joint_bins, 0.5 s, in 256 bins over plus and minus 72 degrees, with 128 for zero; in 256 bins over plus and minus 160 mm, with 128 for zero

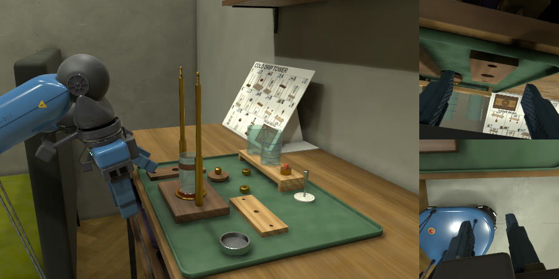R joints 17 -14 132 6 -107 -24, 361 -279 94, 21 3 -98, 15 -99 0, 40. L joints -42 -14 109 -40 -58 54, 457 37 52, 80 2 -60, -3 100 0, 82. Torso joints 754. Base. Camera 309 -857 378, 33 90 -29, 94 -34 0

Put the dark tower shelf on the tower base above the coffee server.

128 128 128 128 128 128 109 133 132 119 129 134 127 221 128 128 128 128
